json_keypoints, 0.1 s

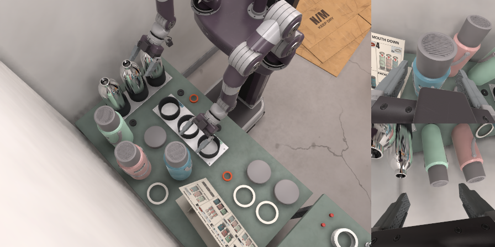R 443 -202 452, 74 -2 -67, 3 100 0, 94. L 509 158 339, 88 -6 -47, -7 -100 0, 94. Base. Camera 755 446 1574, -22 -27 -94, -71 70 -4
{"right": {"points": [354.5, -199.4, 532.4, 441.6, -259.1, 451.7, 444.9, -145.2, 451.7]}, "left": {"points": [403.4, 165.9, 395.1, 505.0, 101.5, 338.6, 513.0, 215.3, 338.5]}, "base": [0.0, 0.0, 0.000]}

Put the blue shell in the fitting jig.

{"right": {"points": [354.6, -199.4, 532.4, 441.7, -259.1, 451.8, 445.0, -145.2, 451.6]}, "left": {"points": [411.5, 164.5, 396.4, 513.1, 100.1, 340.0, 521.1, 213.8, 339.8]}, "base": [0.0, -0.1, 0.000]}
